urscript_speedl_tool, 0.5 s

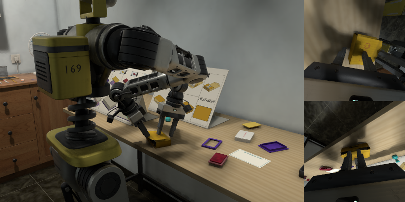R -29 409 979, 47 86 18, -37 0 93, 16. L 53 422 1013, -27 96 -11, -88 -29 -37, 49. Base. Camera 461, 0 27 96, 100 1 0

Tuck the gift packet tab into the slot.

speedl(in_tool([0.011, 0.000, 0.017, 0.00, 0.00, 0.00]), a=5) # right
rq_move(218) # right
speedl(in_tool([0.000, 0.000, 0.000, 0.00, 0.00, 0.00]), a=5) # left
rq_move(142) # left
set_base([0.000, 0.000, 0.000])
